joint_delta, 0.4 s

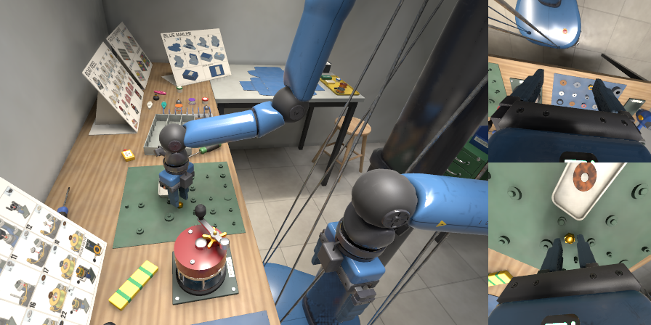R joints -2 1 80 0 -81 -133, 430 -201 35, 0 0 -100, -70 -71 0, 30. L joints -10 -47 141 0 -94 10, 159 202 192, 0 0 -100, 0 100 0, 94. Torso joints 845. Base. Camera 407 399 645, -22 -76 -61, -97 21 9

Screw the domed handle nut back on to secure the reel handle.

R500507462500532500500
